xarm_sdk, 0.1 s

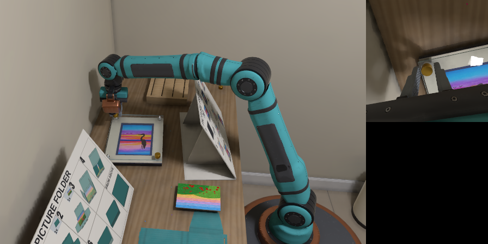R 783 387 54, 0 0 -100, -63 -78 0, 29. Base. Camera -342 1015 1001, 59 -53 -61, -65 -76 4
arm.set_servo_cartesian([782.7, 387.3, 54.2, -179.9, 0.1, -39.1])
arm.set_gripper_position(224)
base.move(0.0, 0.0, 0.0)

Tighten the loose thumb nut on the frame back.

arm.set_servo_cartesian([782.3, 386.6, 54.6, -180.0, 0.1, -8.1])
base.move(0.1, -0.1, 0.0)
